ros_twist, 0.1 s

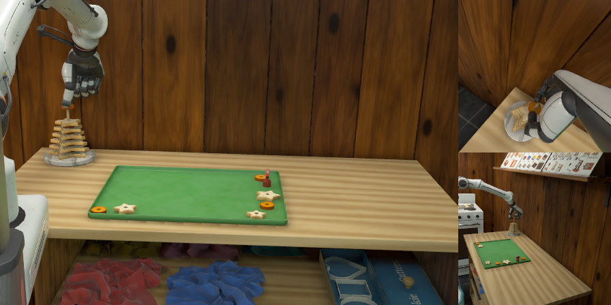R 846 -94 156, -9 23 -97, 99 -5 -10, 15, tips 24 40 155, 25 89 156, 9 64 89, -14 61 80, -31 60 72. Base. Camera -947 -254 573, 94 -17 -29, -17 -99 3

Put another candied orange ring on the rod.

twist: {linear: {x: -0.001, y: 0.001, z: -0.093}, angular: {x: 0.00, y: 0.00, z: 0.00}}
gripper: {position: 0.000}
thumb: {thumb_x: 0.000, thumb_y: 0.000, thumb_z: 0.000}
index: {index_x: 0.000, index_y: 0.000, index_z: 0.000}
middle: {middle_x: 0.000, middle_y: 0.000, middle_z: 0.000}
ring: {ring_x: 0.000, ring_y: 0.000, ring_z: 0.000}
little: {little_x: 0.000, little_y: 0.000, little_z: 0.000}
cmd_vel: {linear: {x: 0.000, y: 0.000}, angular: {z: 0.00}}
